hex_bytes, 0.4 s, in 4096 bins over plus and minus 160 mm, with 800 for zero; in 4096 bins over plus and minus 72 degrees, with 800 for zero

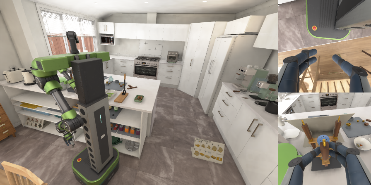R -916 479 1531, 27 57 77, 95 -3 -31, 13, tips 0 -15 144, 12 16 146, -12 16 146. L -631 994 800, 0 100 0, 86 0 -51, 40, tips 0 29 145, 12 -28 146, -12 -28 146. Base. Camera 1675, 2 44 90, 100 -4 0

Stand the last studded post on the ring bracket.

7BD800829800800800FFB800800800800800800800800800800800800800800800AF0800800800800800800800800800800800800
